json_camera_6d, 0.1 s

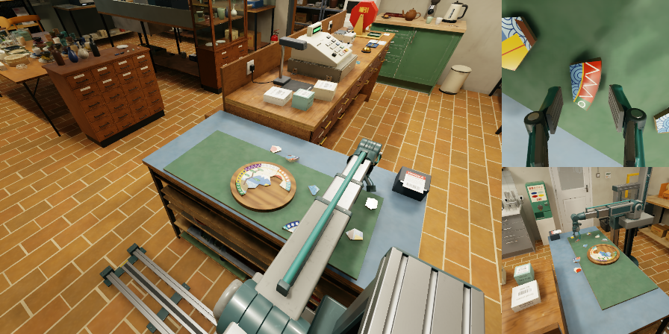R 424 105 986, 0 73 68, -98 13 -14, 52. Base. Camera 1601, 0 -74 -68
{"arm": {"position": [0.424, 0.105, 0.986], "rotation": [0.192, 0.666, -0.721, -0.981, 0.129, -0.142], "gripper": 0.052}, "base": [0.000, 0.000, 0.000]}

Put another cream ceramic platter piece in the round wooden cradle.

{"arm": {"position": [0.424, 0.113, 0.994], "rotation": [0.192, 0.666, -0.721, -0.981, 0.129, -0.142], "gripper": 0.052}, "base": [0.000, 0.000, 0.000]}
